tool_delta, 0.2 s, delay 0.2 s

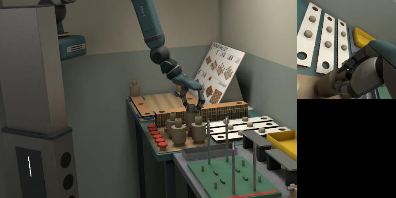R 141 459 1578, 0 100 0, 95 0 -31, 17, tips 15 30 124, 22 61 125, 4 63 125. Base. Camera 563, -1 25 97, 100 6 0

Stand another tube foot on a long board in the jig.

R577481450501500483485t502519494i499487496m500494498 B500500500
